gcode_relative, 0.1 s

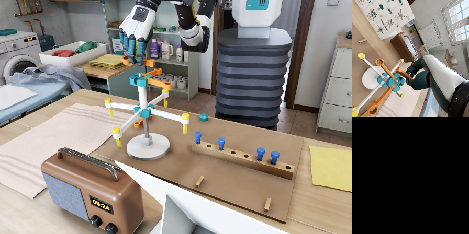R 589 -341 334, -14 -27 -95, 99 -6 -13, 3, tips 14 37 124, 24 55 125, 6 55 125, -10 43 56, -22 42 51. Base. Camera 1273 -60 553, -84 -22 -49, -23 97 -4

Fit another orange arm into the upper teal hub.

G91 G1 X1.2 Y2.0 Z-0.1 A-0.2 B0.1 C0.0 S0.0
M100 (base) 0.1 0.6 0.0
